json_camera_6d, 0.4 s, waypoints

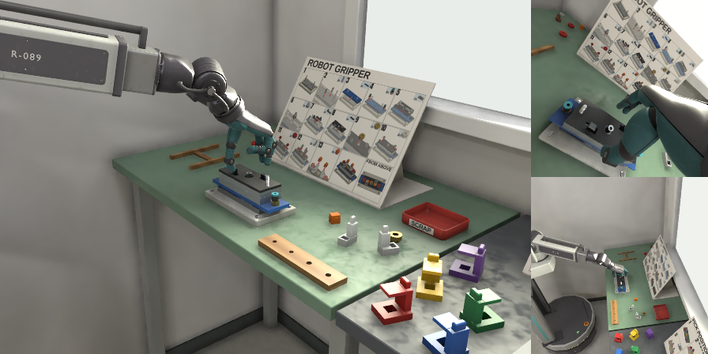R -36 -32 1207, -3 92 40, 81 -21 55, 71, tips 15 4 122, 24 90 123, 6 90 123, -9 32 79, -18 32 70. Base. Camera 529, 0 -93 -38
{"arm": {"position": [-0.036, -0.032, 1.207], "rotation": [-0.587, -0.335, 0.737, 0.809, -0.215, 0.547], "gripper": 0.071, "thumb": [0.015, 0.004, 0.122], "index": [0.024, 0.090, 0.123], "middle": [0.006, 0.090, 0.123], "ring": [-0.009, 0.032, 0.079], "little": [-0.018, 0.032, 0.070]}, "base": [0.000, 0.000, 0.000]}

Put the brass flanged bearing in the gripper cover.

{"arm": {"position": [-0.034, -0.033, 1.206], "rotation": [-0.587, -0.336, 0.737, 0.809, -0.214, 0.547], "gripper": 0.069, "thumb": [0.015, 0.006, 0.121], "index": [0.024, 0.090, 0.123], "middle": [0.007, 0.089, 0.122], "ring": [-0.009, 0.032, 0.078], "little": [-0.018, 0.032, 0.070]}, "base": [0.000, 0.000, 0.000]}
